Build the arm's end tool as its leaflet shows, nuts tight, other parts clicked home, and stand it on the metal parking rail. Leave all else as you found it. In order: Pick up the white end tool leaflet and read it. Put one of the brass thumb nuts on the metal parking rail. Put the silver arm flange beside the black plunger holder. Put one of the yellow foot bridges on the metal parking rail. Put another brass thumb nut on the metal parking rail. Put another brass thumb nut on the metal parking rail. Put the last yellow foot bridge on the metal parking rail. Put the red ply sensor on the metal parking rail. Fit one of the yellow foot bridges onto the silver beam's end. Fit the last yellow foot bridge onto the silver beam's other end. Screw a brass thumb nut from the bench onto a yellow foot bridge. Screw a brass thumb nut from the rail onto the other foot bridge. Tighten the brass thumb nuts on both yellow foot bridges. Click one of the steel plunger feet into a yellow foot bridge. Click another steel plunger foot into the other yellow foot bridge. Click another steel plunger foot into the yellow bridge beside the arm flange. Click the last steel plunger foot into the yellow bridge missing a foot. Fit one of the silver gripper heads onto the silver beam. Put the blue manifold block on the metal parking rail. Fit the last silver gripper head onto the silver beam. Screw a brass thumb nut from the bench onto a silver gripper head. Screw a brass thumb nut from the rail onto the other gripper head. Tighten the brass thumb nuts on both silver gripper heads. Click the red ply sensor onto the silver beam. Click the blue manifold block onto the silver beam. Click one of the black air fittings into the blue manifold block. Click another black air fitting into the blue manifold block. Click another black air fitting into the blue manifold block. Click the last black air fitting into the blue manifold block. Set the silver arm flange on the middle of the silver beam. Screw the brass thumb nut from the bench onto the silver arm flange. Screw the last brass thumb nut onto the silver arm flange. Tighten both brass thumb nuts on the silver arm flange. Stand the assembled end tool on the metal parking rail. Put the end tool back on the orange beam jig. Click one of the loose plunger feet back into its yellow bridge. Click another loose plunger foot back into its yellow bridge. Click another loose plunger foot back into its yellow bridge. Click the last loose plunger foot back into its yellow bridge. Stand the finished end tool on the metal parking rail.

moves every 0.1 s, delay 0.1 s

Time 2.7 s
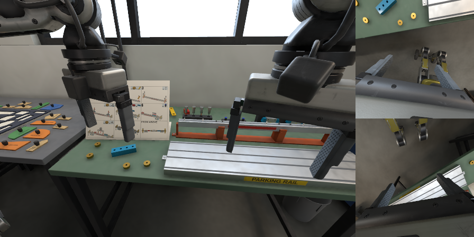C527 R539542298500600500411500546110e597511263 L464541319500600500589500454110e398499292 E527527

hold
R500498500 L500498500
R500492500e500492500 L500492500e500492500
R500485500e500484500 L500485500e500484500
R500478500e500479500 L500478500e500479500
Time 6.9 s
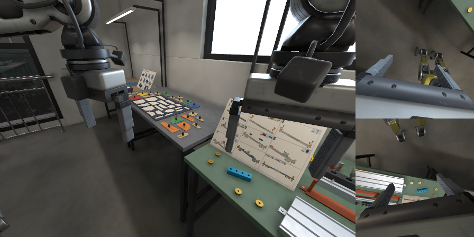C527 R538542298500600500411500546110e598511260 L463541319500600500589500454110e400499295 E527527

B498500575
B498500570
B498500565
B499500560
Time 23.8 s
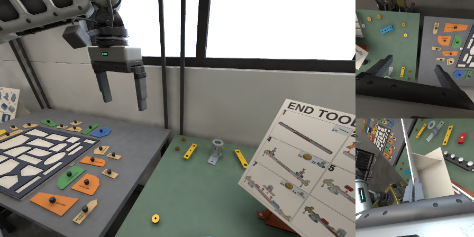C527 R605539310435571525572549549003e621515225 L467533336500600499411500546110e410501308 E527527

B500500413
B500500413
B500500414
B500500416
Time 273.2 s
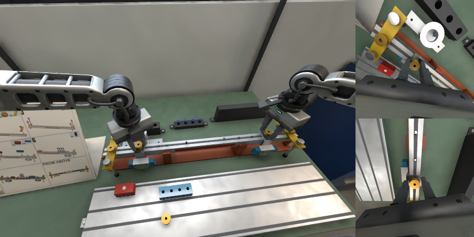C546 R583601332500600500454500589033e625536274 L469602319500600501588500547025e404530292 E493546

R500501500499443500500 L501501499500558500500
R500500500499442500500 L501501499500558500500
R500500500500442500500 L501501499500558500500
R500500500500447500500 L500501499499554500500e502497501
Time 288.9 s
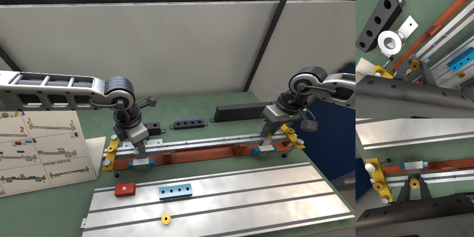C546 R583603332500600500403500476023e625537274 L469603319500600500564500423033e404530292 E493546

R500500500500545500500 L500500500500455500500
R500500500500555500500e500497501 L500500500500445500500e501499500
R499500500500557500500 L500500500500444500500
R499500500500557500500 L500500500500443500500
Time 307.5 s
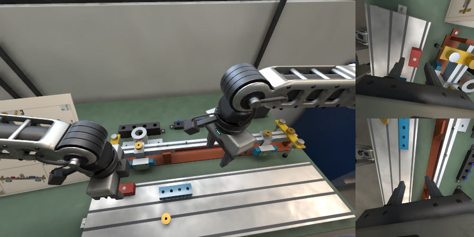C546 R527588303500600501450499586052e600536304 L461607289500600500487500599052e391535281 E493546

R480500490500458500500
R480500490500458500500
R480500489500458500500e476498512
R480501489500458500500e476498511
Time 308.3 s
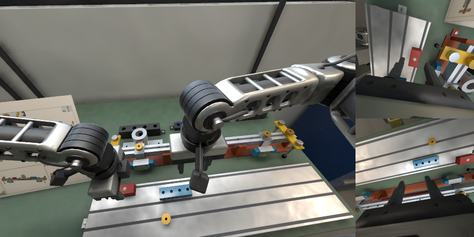C546 R511591294500600500402500479052e581538314 L461609289500600500487500599052e391536281 E493546

R489517494500457500500
R490519495500458500500
R490519495500458501500
R489519494500458501500
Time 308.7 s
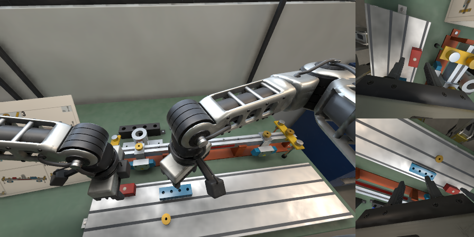C546 R506599292500600500433500425052e574541316 L461609289500600500487500599052e391536281 E493546

R490519494500458500500
R490519495500459500500
R491517496500463500500
R493513496500472500500
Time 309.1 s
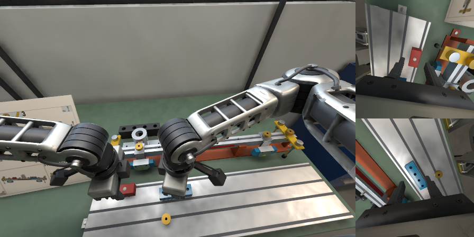C546 R501607289500600500488500401052e569544317 L461609289500600500487500599052e391536281 E493546

R496508497500481500500
R498504499500491500500
hold
R500500500500500500500
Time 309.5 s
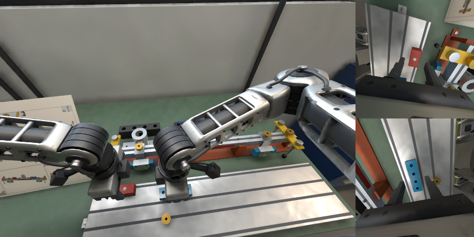C546 R500610288500600500512500401052e565545317 L461609289500600500487500599052e391536281 E493546

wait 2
R500503500 L500503500
R500508500 L500508500
R500514500 L500515500
R500518500 L500519500500501500500
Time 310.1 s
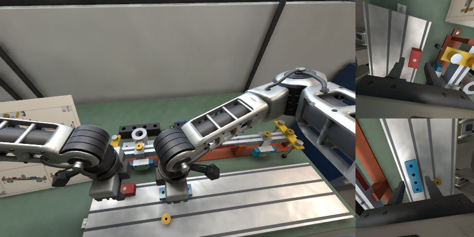C546 R500612288500600500512500401052e565546317 L461610289500600500487500599052e392537281 E493546

R500517500 L500518500
R500514500 L500515500
R500509500 L500510500
R500505500 L500505500
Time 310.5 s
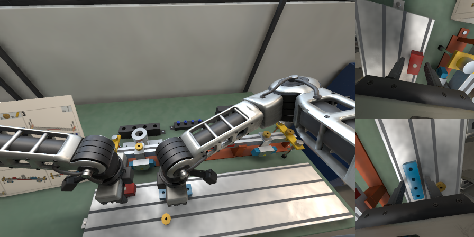C546 R500619288500600500512500401052e565549316 L461618289500600500488500599052e392541281 E493546

hold
hold
R500500500500500500460 L500500500500500500460
R500500500500500500460 L500500500500500500460
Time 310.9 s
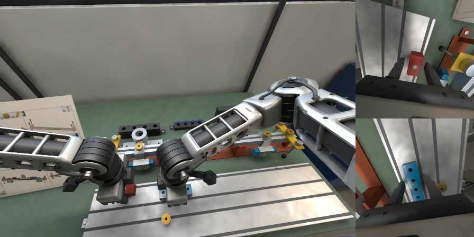C546 R500620288500600500512500401052e565550316 L461619289500600500488500599052e393542281 E493546

R500500500500500500460 L500500500500500500460
R500500500500500500471
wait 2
R501495500500501500500 L500495501
R502489500500503500500 L501489502
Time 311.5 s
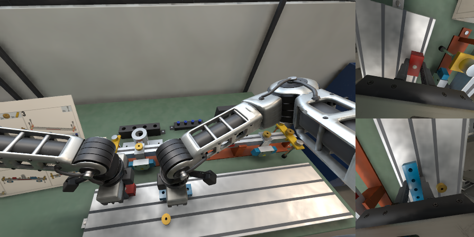C546 R500620288500600500512500401030e565550316 L461619289500600500488500599029e393542281 E493546

R505480503500511500500 L505477506
R509472506500521500500 L510467511
R514466509500531500500 L516459519e512476514
R518464511500538500500 L521459526
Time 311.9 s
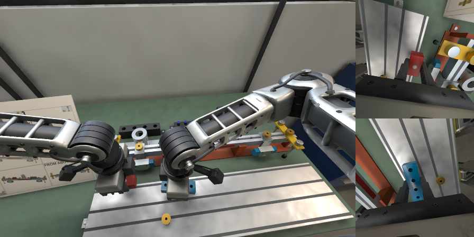C546 R503610290500600500489500401030e568546316 L464608293500600500488500599029e394537283 E493546

R521467513500542500500 L526468534
R524473515500543500500 L531479540
R529483518500543500500 L534490542
R533492520500542500500 L533497541
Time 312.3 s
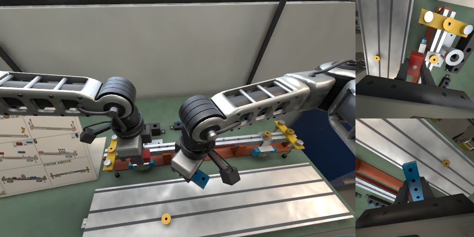C546 R512597296499600500434500425030e581540314 L476595308500600500488500599029e404530292 E493546

R536497522500542500500 L526500532
R537499522500543500500 L516501521
R537500522500543500500 L507501510
R537500523500543499500
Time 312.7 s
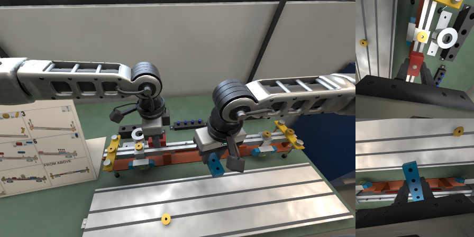C546 R528596305499600500402499480030e598539305 L485595320500600500488500599029e416530299 E493546

R537500523500543499500
R537500523500542500500
R537500523500542500500e524493475 L500500500
R538500522500542500500
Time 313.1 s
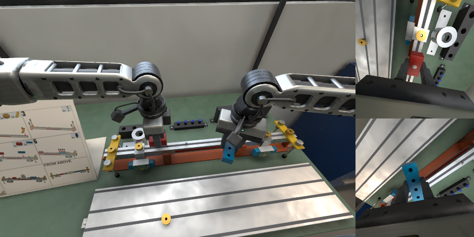C546 R542596314500600500406499535030e611538294 L485595320500600500488500599029e417530299 E493546

R537499523500543500500
R537499523500542500500
R536499522500541499500
R533500520500538499500
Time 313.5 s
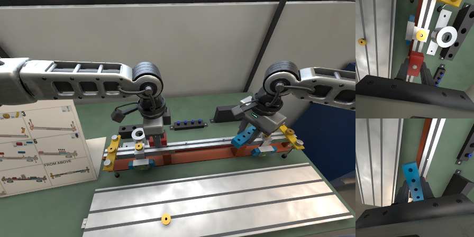C546 R560596325499600500452500588030e619537285 L485595320500600500488500599029e417530299 E493546

R525500515501528500500
R516499510501518500500
R508499504500509499500
hold
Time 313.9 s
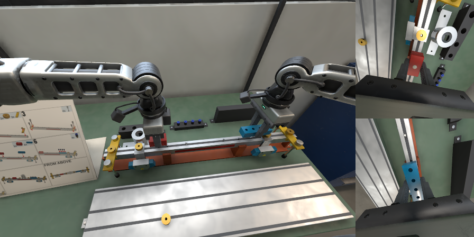C546 R569596331500600500487500599030e621536281 L485595320500600500488500599029e417530299 E493546

R500500500500500500500
hold
R499500500
R497501500
R494503499
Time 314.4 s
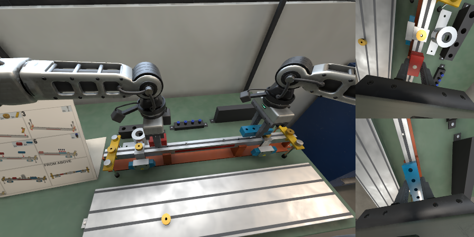C546 R570596331500600500488500599030e621536281 L485595320500600500488500599029e417530299 E493546

R489506498 L502503500
R486509498 L505506501
R487509499 L507509502
R491507499 L507510502
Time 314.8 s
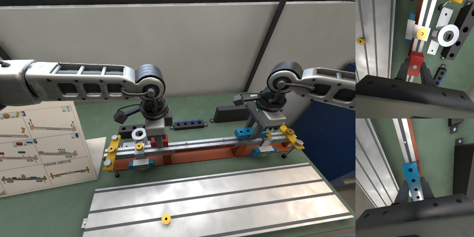C546 R565599330500600500488500599030e620537283 L487597321500600500488500599029e418531299 E493546

R495506499 L505509501
R499505499 L502507500
R500505500 L500506500
R501506500 L500507500
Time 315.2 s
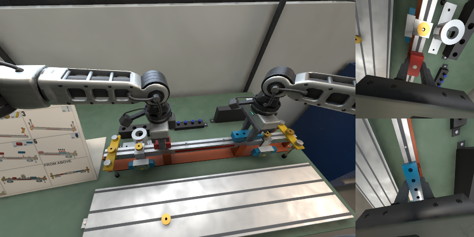C546 R563602330500600500488500599030e619539285 L488601321500600500488500599029e420533300 E493546

R500507500 L500508500
R500507500 L500508500
R500506500 L500505500
L500505500
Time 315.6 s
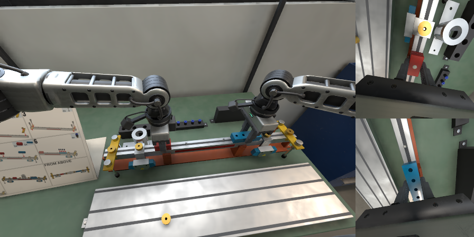C546 R563604330500600500488500599030e619539285 L489603321500600500488500599029e421535301 E493546

R500506500 L499506500
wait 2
R500504501 L499504500
R500502501 L499502500
R500500500 L499500500
R500498500 L499498500
hold
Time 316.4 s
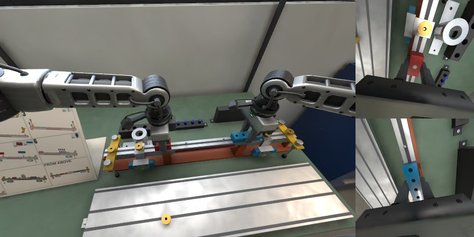C546 R563604330500600500488500599030e619539285 L489603321500600500488500599029e421535300 E493546

R500497501 L499497500
hold
hold
R500497500
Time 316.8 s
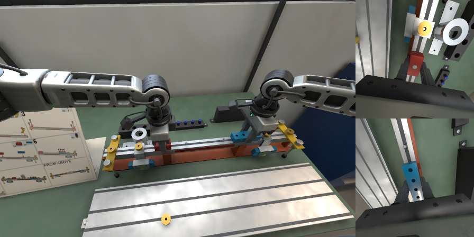C546 R563604330500600500488500599030e619539285 L489603321500600500488500599029e420535300 E493546

hold
R500497500500501500515 L500497500500500500515
R500497500500501500514
hold
hold
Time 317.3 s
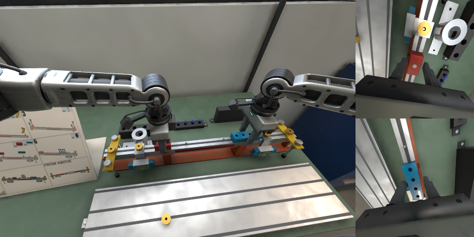C546 R563603330500600500489500599045e619539285 L489602321500600500487500599044e421534300 E493546

L500500500
R500497499 L500496500
R500492499 L499491499
R498485501e502498499 L498485499e496488499
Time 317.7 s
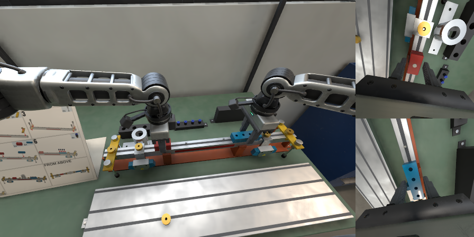C546 R563602330500600500489500599044e619539285 L489601321500600500488500599044e420534300 E493546

R493481504e497492506 L494480497
R481483510 L482482491500499500500
R469488517500500500490 L468488484500498500505
R456494523 L455495478500497500500
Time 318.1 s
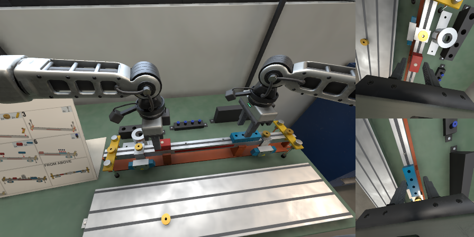C546 R558596333500600500489500599044e616537288 L483594318500600501487500599046e416529299 E493546

R449498528 L448498474500497500497
R446500529 L444500471499497500500
R445500530 L443500471499498500500
R445500530 L443500471500498501500
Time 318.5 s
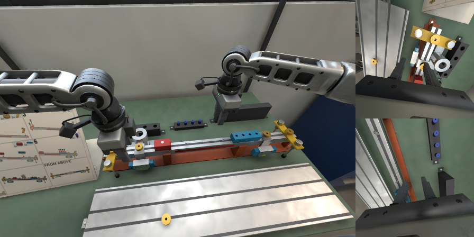C546 R539594343500600500489500599034e600538304 L464593308501600501483499599046e396528285 E493546

R447503529 L443500471500497501500
R451511527501499500500 L443500471499497501500
R456521524 L443501472499497500500
R464533520 L443501472499497500500
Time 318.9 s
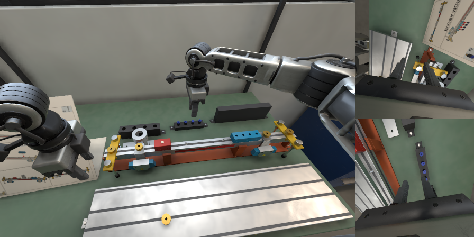C546 R514597356500600500488500599034e577540316 L437593295500600501479499598046e378530260 E493546

R473540516 L443500471499497501500
R482534511 L443500471500497501500
R489523507 L443500471500497501500
R495512503 L443500471500497501500e513510434
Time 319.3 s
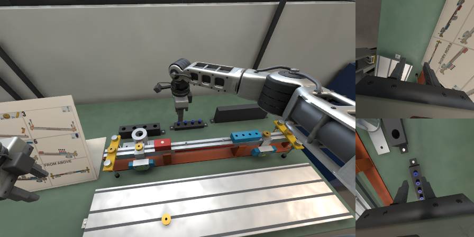C546 R503611362500600500488500599034e560546317 L412593282501600501474499597046e372533226 E493546

L443500472499497500500e516513443
L443500472499497500500
L444501471499497501500
L446506472500497501500
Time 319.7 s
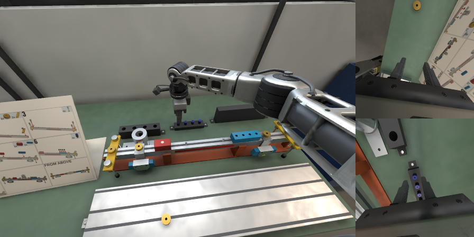C546 R502613363500600500488500599034e557548317 L388593270501600500470500595046e378537200 E493546

L449512475500497501500e513504478
L455525479500497501500
L463538482
L469546484499498501500
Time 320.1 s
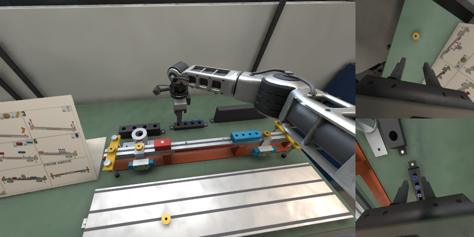C546 R502613363500600500488500599034e558548317 L368601260500600501466500594046e384538190 E493546

L473546487499497500500e497504505
L480536491
L488523495501499501500
L495511497
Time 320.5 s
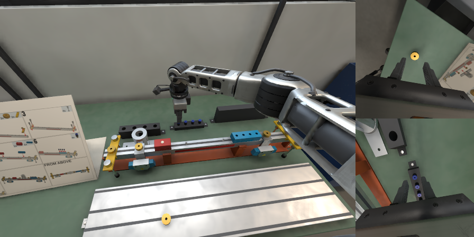C546 R502613363500600500488500599034e558548317 L358618254501600500463501593046e383539191 E493546

L498503499
hold
hold
R500503500 L501503500
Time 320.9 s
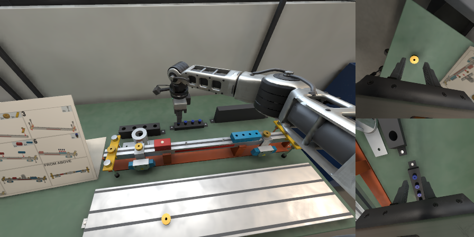C546 R502613363500600500488500599034e558548317 L357619254500600500463500593046e383539191 E493546

R500508500 L501507500
R499514500 L501513500
R499518500 L500516500
R499518500 L500516501
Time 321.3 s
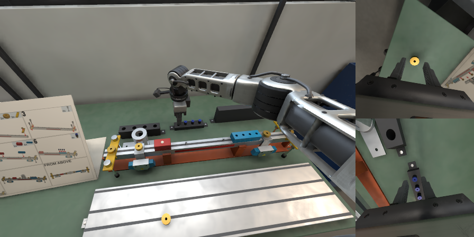C546 R502617363500600500488500599034e557549317 L357623254500600500463500593046e382539192 E493546

R499515500 L501513501
R500509500 L501508500
R500504500 L500504500
hold
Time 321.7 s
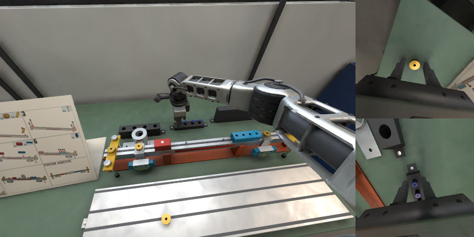C546 R502623363500600500488500599034e555552316 L357628254500600500463500593046e381539195 E493546

hold
R500500500500500500466 L500500500500500500460
L500500500500500500460
L500500500500500500460
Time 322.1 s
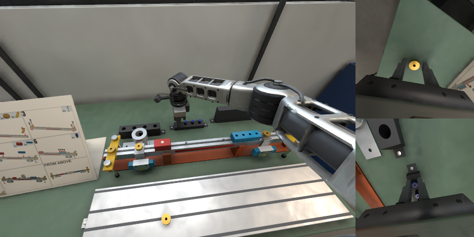C546 R502623363500600500488500599016e555552316 L357628254500600500463500593040e381539195 E493546

hold
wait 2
R500497500
R500492500
R501484499
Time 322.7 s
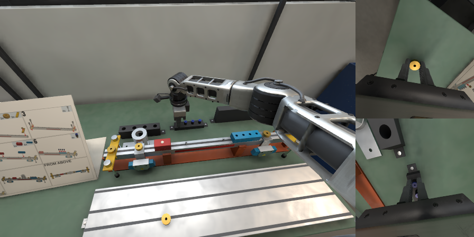C546 R502622363500600500488500599013e555552316 L357628254500600500463500593025e381539195 E493546

R503476498
R508467495
R514461491
R520457487
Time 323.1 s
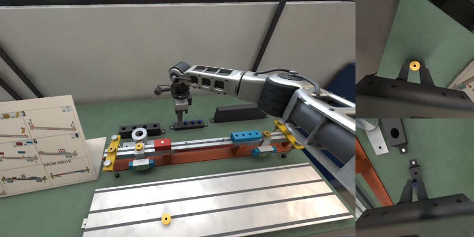C546 R504610361500600501488499599013e560547317 L357628254500600500463500593025e381539195 E493546

R526457483
R533465479e542481493
R538476475e545485489 Le501503499
R544488471
